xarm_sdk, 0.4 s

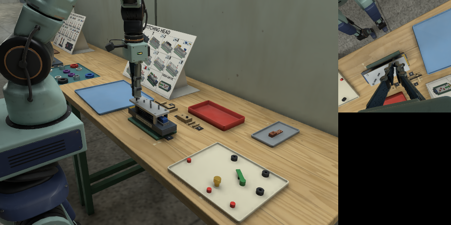R 393 141 125, 0 0 -100, 19 98 0, 8. Base. Camera -107 -693 522, 55 71 -45, 79 -61 1
arm.set_servo_cartesian([393.2, 141.4, 125.3, 180.0, -0.1, 169.2])
arm.set_gripper_position(47)
base.move(0.0, 0.0, 0.0)

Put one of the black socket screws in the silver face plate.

arm.set_servo_cartesian([394.3, 140.4, 119.0, 180.0, -0.1, 169.2])
arm.set_gripper_position(0)
base.move(-0.1, -0.1, 0.0)
